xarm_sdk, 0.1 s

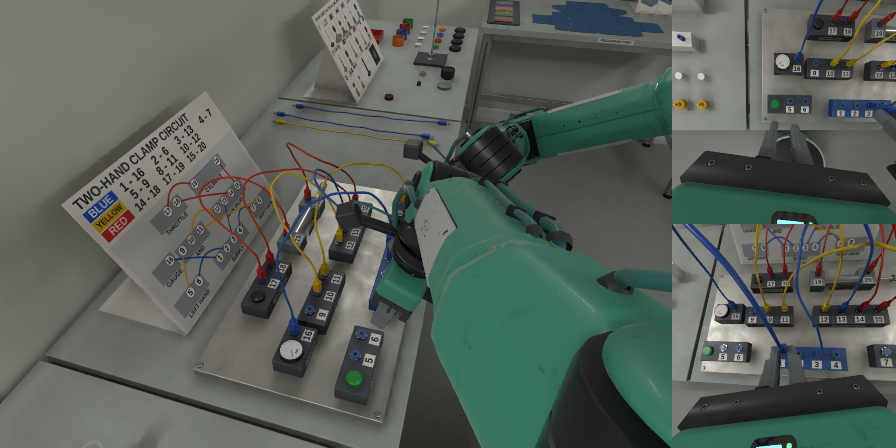R 540 -69 161, 57 11 -81, 19 -98 0, 12. L 521 124 205, 27 -5 -96, -15 -99 1, 18. Base. Camera 467 513 684, 22 -73 -65, -96 -29 -1
right.set_servo_cartesian([539.7, -68.9, 160.9, 179.8, -35.8, 10.8])
right.set_gripper_position(92)
left.set_servo_cartesian([521.0, 123.9, 204.6, 179.3, -16.0, -8.7])
left.set_gripper_position(138)
base.move(0.0, 0.0, 0.0)

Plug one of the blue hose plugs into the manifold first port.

right.set_servo_cartesian([545.4, -54.7, 135.0, 179.8, -36.1, 9.8])
right.set_gripper_position(0)
left.set_servo_cartesian([489.5, 132.3, 242.8, 179.5, -9.2, -7.2])
base.move(0.0, 0.1, 0.0)
